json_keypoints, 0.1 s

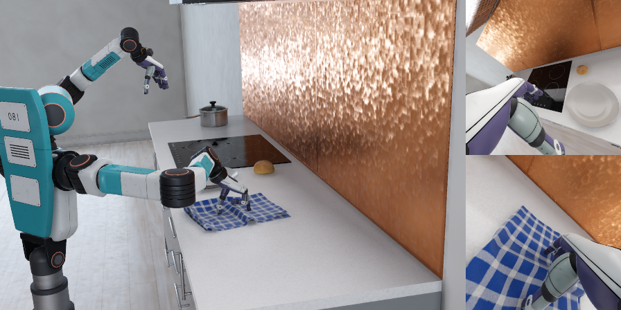R 453 -472 924, -1 2 -100, 73 -68 -2, 60, tips 16 -10 122, 16 94 121, 6 36 87, -9 31 78, -18 32 70. L 559 -54 1314, 0 0 -100, -100 0 0, 93, tips 15 10 122, 21 -103 119, 4 -105 123, -13 -106 119, -28 -102 98. Camera -1070 -1526 1615, 79 55 -26, 56 -83 -5
{"right": {"points": [454.1, -474.5, 1044.2, 423.0, -445.1, 925.1, 482.1, -499.7, 923.4], "thumb": [15.8, -10.4, 121.8], "index": [15.6, 93.6, 120.7], "middle": [6.2, 36.5, 86.6], "ring": [-8.6, 31.3, 78.2], "little": [-18.0, 32.2, 70.0]}, "left": {"points": [559.5, -53.6, 1434.5, 502.9, -53.7, 1314.5, 616.0, -53.6, 1314.5], "thumb": [15.0, 9.7, 122.0], "index": [21.2, -103.4, 119.1], "middle": [4.0, -104.9, 122.9], "ring": [-12.5, -105.6, 119.4], "little": [-28.4, -101.5, 98.4]}}

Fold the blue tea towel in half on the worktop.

{"right": {"points": [455.1, -474.5, 1040.8, 424.0, -445.4, 921.8, 481.9, -499.4, 919.8], "thumb": [18.0, -9.4, 122.2], "index": [15.6, 92.5, 120.9], "middle": [6.2, 36.4, 86.7], "ring": [-8.5, 31.4, 76.9], "little": [-17.8, 32.3, 71.2]}, "left": {"points": [560.8, -53.4, 1434.1, 504.1, -53.5, 1314.2, 617.2, -53.3, 1314.1]}}
